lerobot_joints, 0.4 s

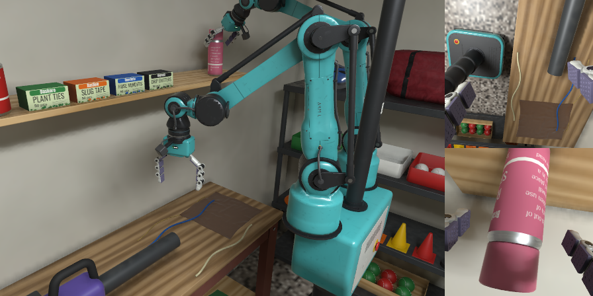R joints -4 14 71 -11 46 16, 704 -166 1683, 70 -9 -70, 12 99 0, 116. L joints 26 8 128 0 90 -96, 398 361 1306, 0 0 -100, 94 34 0, 116. Torso joints 467. Camera -269 1000 1800, 58 -73 -37, -78 -63 3
{"right_j1.pos": -3.9, "right_j2.pos": 13.6, "right_j3.pos": 70.6, "right_j4.pos": -10.9, "right_j5.pos": 45.7, "right_j6.pos": 15.6, "right_grip.pos": 100, "left_j1.pos": 26.4, "left_j2.pos": 8.1, "left_j3.pos": 127.8, "left_j4.pos": -0.2, "left_j5.pos": 89.9, "left_j6.pos": -96.4, "left_grip.pos": 100, "t1.pos": 466.5}

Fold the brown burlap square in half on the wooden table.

{"right_j1.pos": -4.9, "right_j2.pos": 7.2, "right_j3.pos": 71.1, "right_j4.pos": -11.8, "right_j5.pos": 45.9, "right_j6.pos": 16.9, "right_grip.pos": 100, "left_j1.pos": 26.5, "left_j2.pos": 7.9, "left_j3.pos": 127.8, "left_j4.pos": -0.1, "left_j5.pos": 89.8, "left_j6.pos": -96.5, "left_grip.pos": 100, "t1.pos": 466.6}
